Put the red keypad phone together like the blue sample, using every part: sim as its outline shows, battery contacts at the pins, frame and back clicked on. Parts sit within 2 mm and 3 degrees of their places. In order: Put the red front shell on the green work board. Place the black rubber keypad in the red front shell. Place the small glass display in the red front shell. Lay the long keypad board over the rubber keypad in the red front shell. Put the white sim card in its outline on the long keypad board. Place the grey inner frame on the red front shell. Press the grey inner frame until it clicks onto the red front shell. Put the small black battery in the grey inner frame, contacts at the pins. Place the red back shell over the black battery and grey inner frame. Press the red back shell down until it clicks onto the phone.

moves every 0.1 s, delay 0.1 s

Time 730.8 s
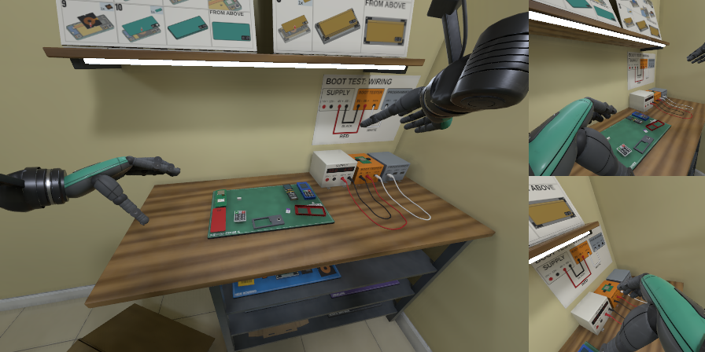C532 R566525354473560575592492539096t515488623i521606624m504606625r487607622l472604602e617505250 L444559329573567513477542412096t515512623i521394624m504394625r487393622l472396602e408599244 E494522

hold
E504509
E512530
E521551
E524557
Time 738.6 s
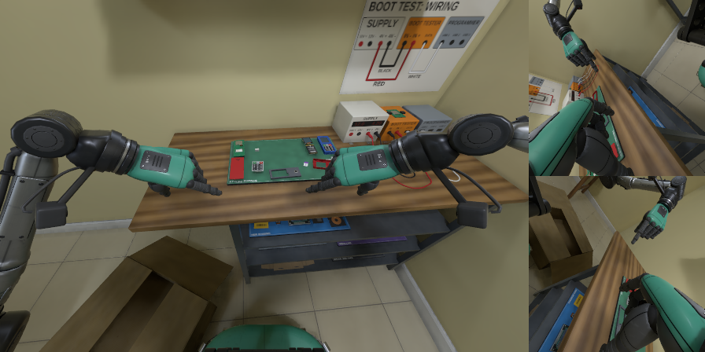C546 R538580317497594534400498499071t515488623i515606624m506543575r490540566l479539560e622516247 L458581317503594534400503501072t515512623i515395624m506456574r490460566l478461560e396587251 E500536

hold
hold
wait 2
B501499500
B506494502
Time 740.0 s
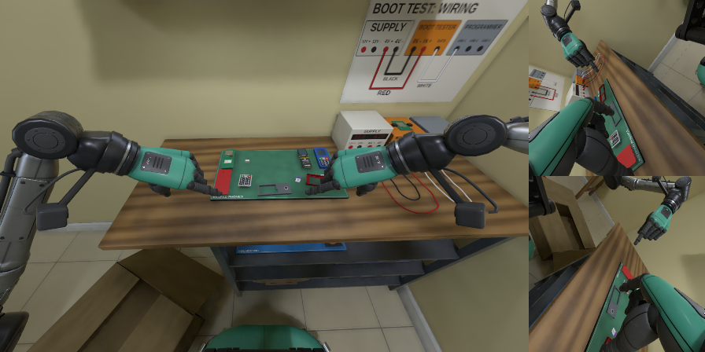C546 R538581317497594534400497498071t515488623i515606624m506543575r490540566l479539560e624516250 L458581317503594534400503500072t515512623i515395624m506456574r490460566l478461560e398587252 E500536

B534469514
B528474511
B520480508
B512488505
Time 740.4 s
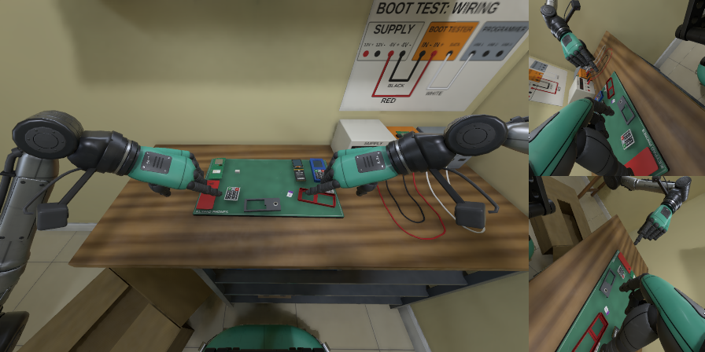C546 R538581317497594534400497498071t515488623i515605624m506543575r490540566l479539560e623516248 L458581316503594534400503500072t515512623i515395624m506456574r490460566l478461560e397587251 E500536

hold
hold
hold
hold
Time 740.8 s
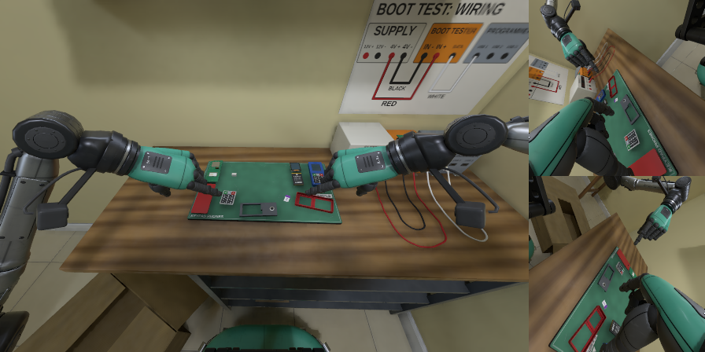C546 R538581317497594534400497498071t515488623i515606624m506543575r490540566l479539560e623516247 L458581317503594534400503500072t515512623i515395624m506456574r490460566l478461560e396587251 E500536

hold
hold
hold
hold
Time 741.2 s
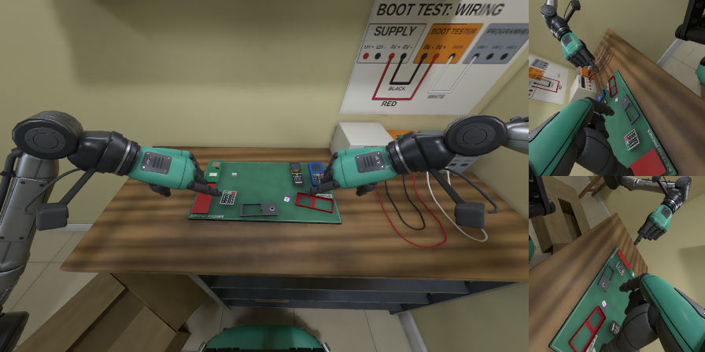C546 R538581317497594534400497498071t515488623i515606624m506543575r490540566l479539560e622516247 L458581316503594534400503500072t515512623i515395624m506456574r490460566l478461560e396587251 E500536

hold
hold
hold
hold
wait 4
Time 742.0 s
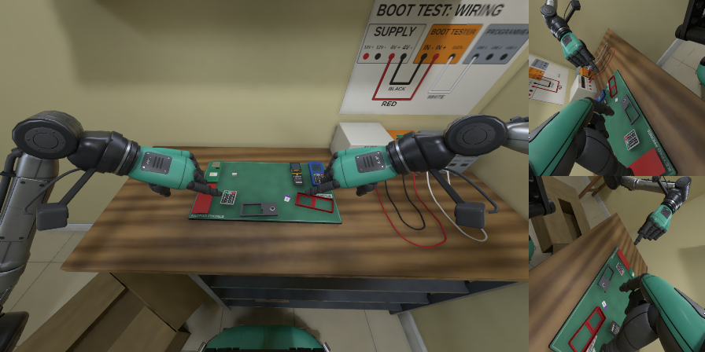C546 R538581317497594534400497498071t515488623i515606624m506543575r490540566l479539560e622516247 L458581317503594534400503500072t515512623i515395624m506456574r490460566l478461560e396587251 E500536

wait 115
L512503503t500498501i500506502
L525506506500499500500t500493502i500513502
L532508507498492499500t500488501i500516498
L534508507497486497500t500487501i500512496
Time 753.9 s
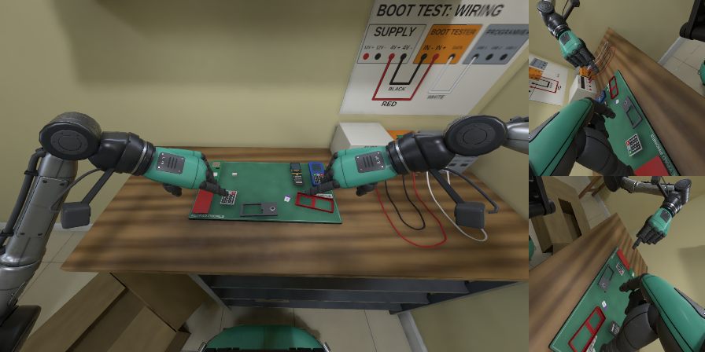C546 R538581317497594534400497499071t515488623i515606624m506543575r490540566l479539560e622516247 L466583319501594533400503496059t515506625i515408625m506456574r490460566l478461560e400588255 E500536

L534508508496482496500i500509489
L533508508496481497500i501510485e524511512
L533508508496481497500i500504492
L534508508496482497500t500500497i500503493
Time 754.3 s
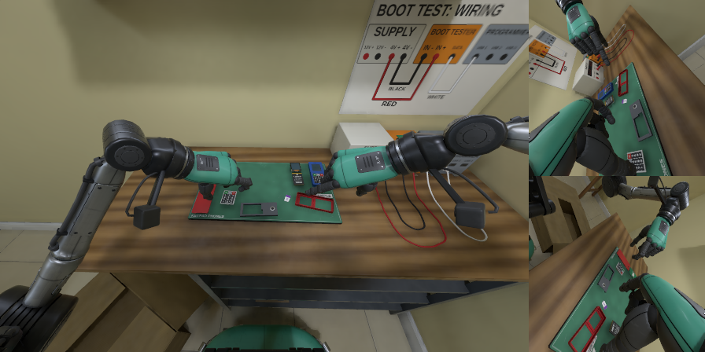C546 R538581317497594534400497499071t515488623i515606624m506543575r490540566l479539560e622516247 L482587322497597526406506468043t515497625i516420611m506456574r490460566l478461560e409592260 E500536

L533508508496482496500t500495493i500501497
L533509508496481496500t500490485
L533509508496481497500t501488489i500502500
L533509508497481497500t500490500i501508498m500500498r500499498l501500498
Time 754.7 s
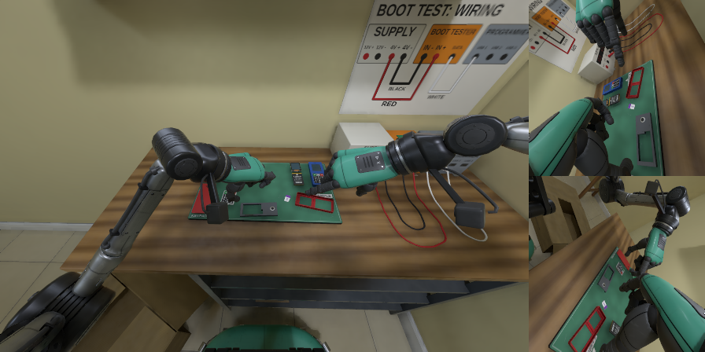C546 R538581317497594534400497499071t515488623i515606624m506543575r490540566l479539560e622516247 L494591325495598520416507447032t516486613i516422608m506456574r490460566l478461560e420595265 E500536

L533509508497481497500t499503501i500500499m500501500r500499500l501500500
L533510507496481497500t500500495m500500501
L532510507496482497500t500501492i499495501r500500501e527499511
L532510508496482497500e519492516
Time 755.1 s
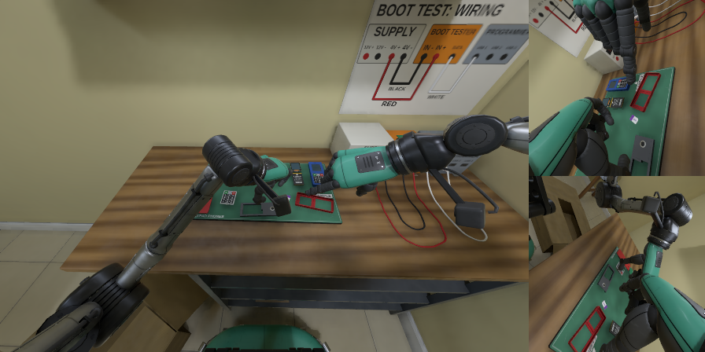C546 R538581317497594534400497498071t515488623i515606624m506543575r490540566l479539560e622516247 L507595328495599512433506426030t516484610i516422607m506456574r490459566l479461560e433596269 E500536

L532510508496482497500t500500497e515487520
L532511508496481496500e516485521
L531512508496481497500e518485519
L531512508496482497500e525489514
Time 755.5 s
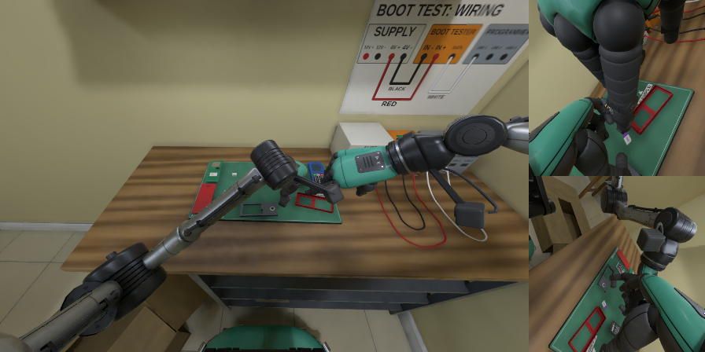C546 R538581317497594534400497499071t515488623i515606624m506543575r490540566l479539560e622516247 L521600331497600505455503411030t516484607i516422608m506456575r490459566l479461560e440590278 E500536

L529512507497484497500e528494506
L520509504498490498500
L508503502499496499500
L501500500500499499500
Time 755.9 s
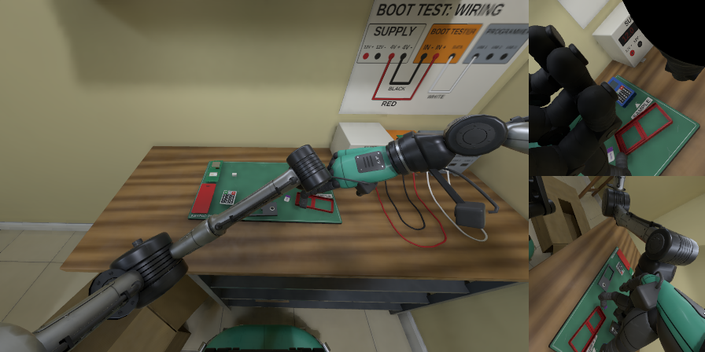C546 R538581317497594534400497498071t515488623i515605624m506543575r490540566l479539560e622516247 L529603333499600501470500405030t516484607i516422608m506456575r490459566l479461560e449588280 E500536

L499500500
hold
R502500500
R512498499
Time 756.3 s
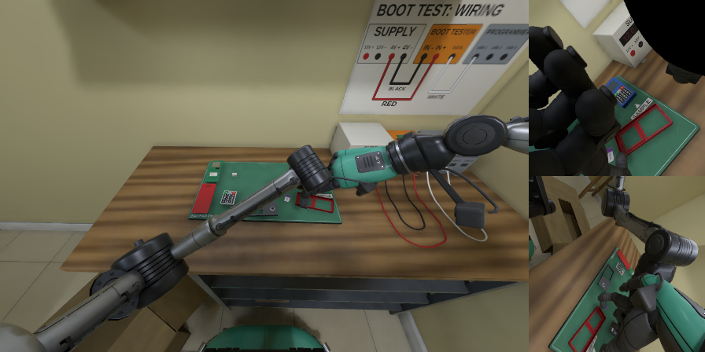C546 R539581317497594534400497498071t515488623i516605624m506543575r490540566l479539560e623516247 L529603333499600501470501405030t516484607i516422608m506456575r490459566l479461560e449589279 E500536

R525496499
R538493499
R545491498 L501500500
R548489498 L505501501500499500500
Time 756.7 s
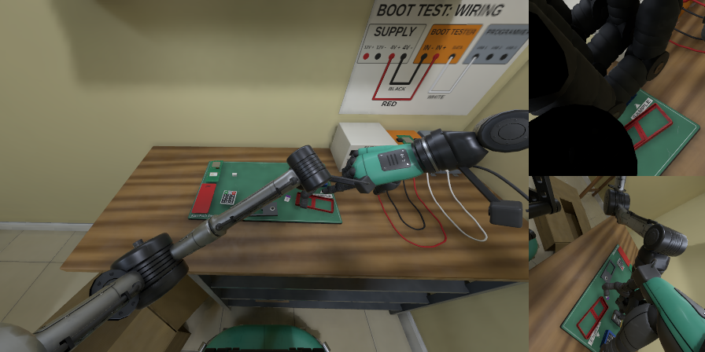C546 R552578317496594535400497498071t515488623i515606624m506543575r490540566l479539560e627536236 L529604333499600501470501405030t516484607i516422608m506456575r490459566l479461560e449589279 E500536

R549487498 L510504502
R549485498e495534488 L514507503499498500500e509494505
R547483498 L515510504499497500500e507490508
R538484499 L511511503500496499500e503491507
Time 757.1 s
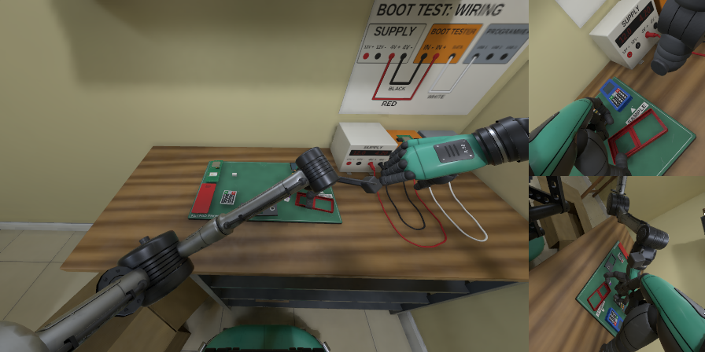C546 R572572316496594535400497498071t515488623i515606624m506543575r490540566l479539560e625555230 L534606334499600500473500404030t516484607i516422608m506456575r490459566l479461560e452586281 E500536

R527486499499500499500 L507509501e500495504
R514492499 L502506500e499498502
R505496500
hold
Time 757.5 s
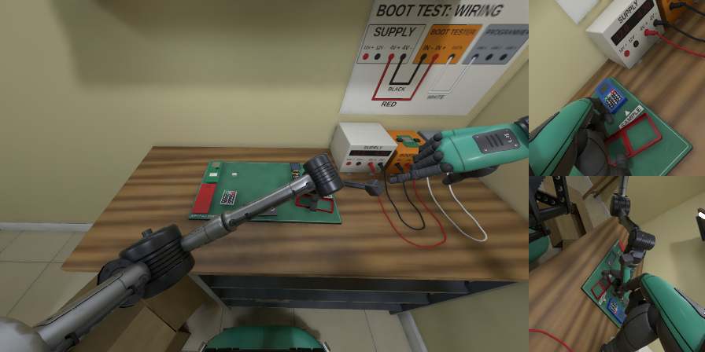C546 R580569316497594534400497498071t515488623i515606624m506543575r490540566l479539560e625555230 L536609335500600500475500403030t516484607i516422608m506456575r490459566l479461560e452585282 E500536

hold
L500506499
L501512498500501501500
L500513498
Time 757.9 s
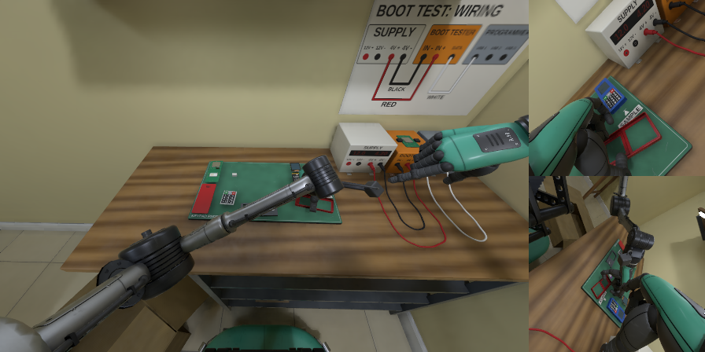C546 R580569316497594534400497498071t515488623i515606624m506543575r490540566l479539560e625555230 L536612335500600500474500403030t516484607i516422608m506456575r490459566l479461560e452586282 E500536

L500509498
hold
hold
hold
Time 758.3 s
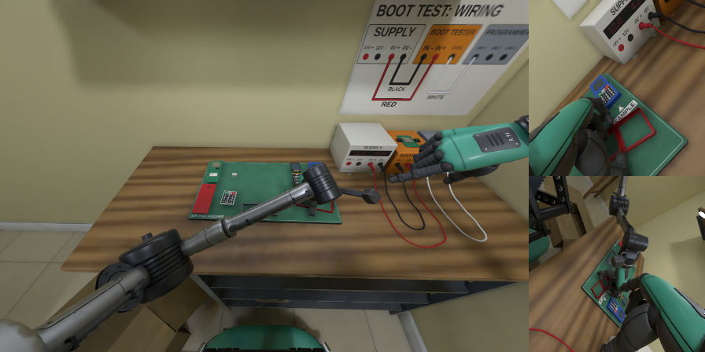C546 R580568316497594534400497498071t515488623i515606624m506543575r490540566l479539560e625555230 L536614334499600500474500403030t516484607i516422608m506456575r490459566l479461560e451587281 E500536

L500500500t501495500i501505500
hold
Li501505500
Lt500500499i500501499m500500499
Lt500498499i500503499m500500497r500500497l500500498
Ll500500497
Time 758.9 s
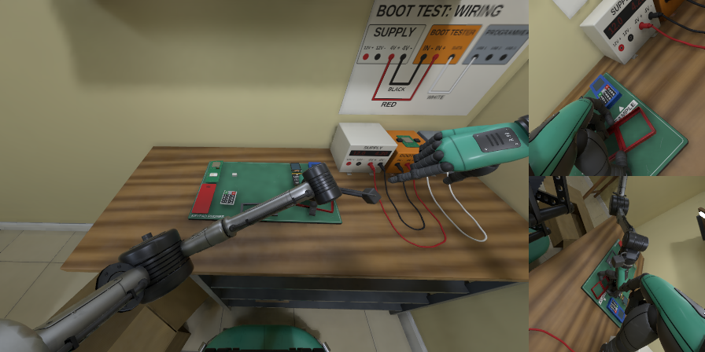C546 R580569316497594534400497498071t515488623i515606624m506543575r490540566l479539560e625555230 L536614334499600500474500403027t516482607i516425608m506456573r490459566l479461560e451587281 E500536

Lt500496499i500504499m500500497r500500497
Lm500500497r500500497l500500497
Lm500500497r500500497
Lt500497499m500500497r500500497l500500498
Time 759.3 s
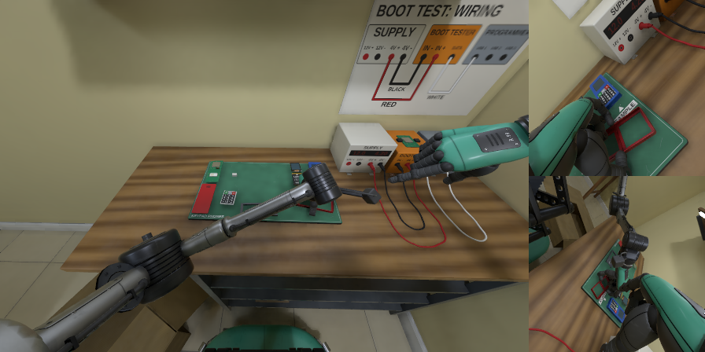C546 R580568316497594534400497498071t515488623i515606624m506543575r490540566l479539560e625555230 L536614334499600500474500403027t516482607i516425608m506456569r490460561l479461556e452587281 E500536

hold
L500499500m500500498r500499498l500499498
L500498500
L500495500
L500492500
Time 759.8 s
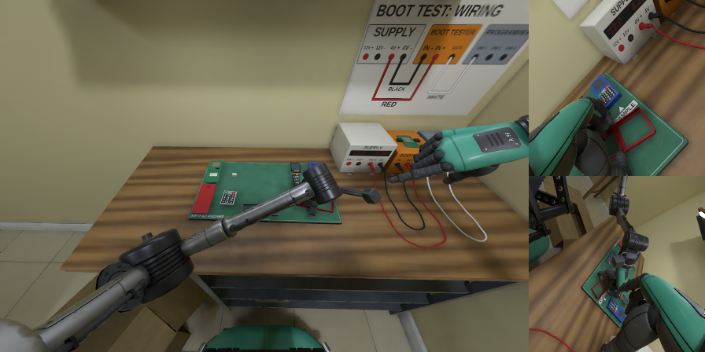C546 R580569316497594534400497498071t515488623i515606624m506543575r490540566l479539560e625555230 L536614334499600500474500403027t517482607i516425608m506456567r490459559l478460553e452586281 E500536

L500489500
L500486499
L497484501500501500500
L492483505500504500500
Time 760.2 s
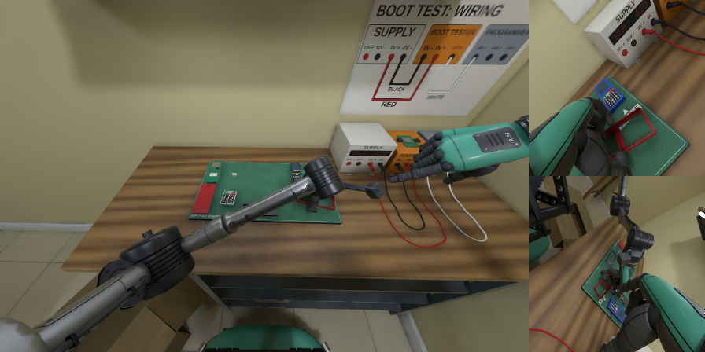C546 R580569316497594534400497498071t515488623i515606624m506543575r490540566l479539560e625555230 L536608334499600500473500404027t517482607i516425608m506456567r490459559l478460553e452585282 E500536

L487486508500508500500
L484489510500514500500
L483493510500518500500
L482494510500520500500
